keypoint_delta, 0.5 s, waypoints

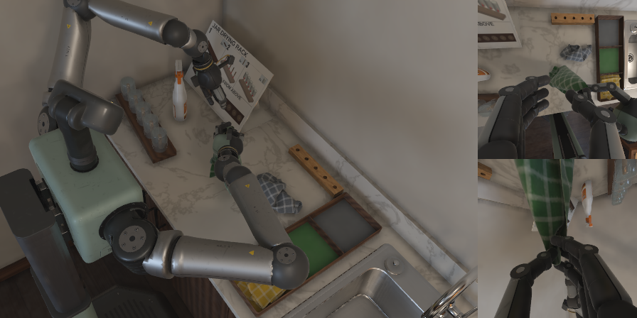R 48 1082 1025, 1 35 94, -100 -1 2, 0, tips 0 -8 146, 23 -1 145, 0 10 149, -23 -1 145. L 16 1025 1102, 34 94 2, 44 -15 -89, 27, tips 0 22 145, 23 -20 147, 0 -22 147, -23 -20 147. Base. Camera 2320, 6 76 64, 100 -8 0

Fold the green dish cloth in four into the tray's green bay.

R513483487486514495486514493t500510496i500500500m500489496r500500500 L464500531527482490517498466t500498500i500500500m500502500r500500500 B500500500
